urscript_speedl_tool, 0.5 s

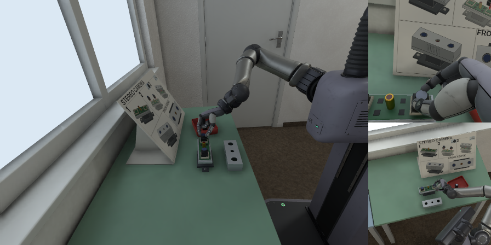R 37 372 566, -32 76 -57, -87 0 49, 7, tips 13 25 105, 14 50 106, 6 38 53, -8 37 47. Base. Camera 458, -5 49 87, 100 10 0

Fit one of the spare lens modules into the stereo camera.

speedl(in_tool([-0.001, 0.000, -0.001, 0.00, 0.00, 0.00]), a=5)
rq_move(177)
set_thumb([-0.002, -0.028, 0.000])
set_index([-0.002, 0.032, 0.000])
set_middle([0.000, -0.002, 0.010])
set_ring([0.000, -0.002, 0.008])
set_base([0.000, 0.000, 0.000])
